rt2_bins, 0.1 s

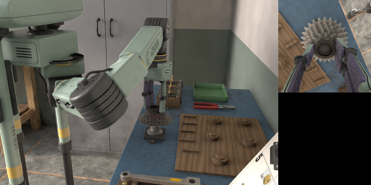R 503 95 107, 0 0 -100, -93 37 0, 42. Base. Camera 733 -738 459, -31 89 -34, 95 32 0

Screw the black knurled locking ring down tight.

0 128 128 128 128 128 103 187 128 128 128
